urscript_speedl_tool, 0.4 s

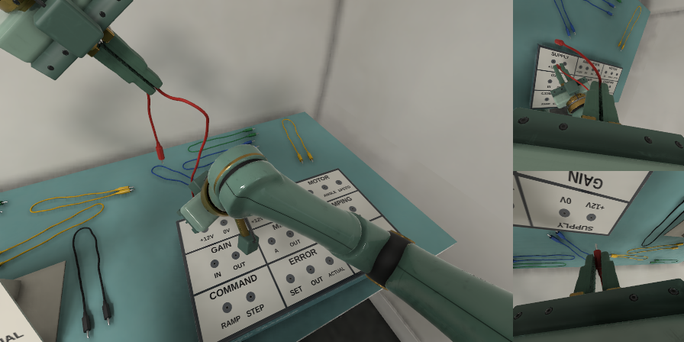R -116 374 265, -49 79 37, -61 0 -79, 10. L -140 126 288, 39 84 38, 76 -52 39, 2. Base. Head -7 45. Camera 525, 0 71 70, 100 0 0

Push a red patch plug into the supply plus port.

speedl(in_tool([0.027, 0.000, 0.032, 0.00, 0.00, 0.00]), a=5) # right
rq_move(255) # right
speedl(in_tool([0.007, -0.035, 0.072, -0.01, -0.32, 0.66]), a=5) # left
rq_move(255) # left
set_base([0.000, 0.000, 0.000])
set_head([0.00, 0.00])
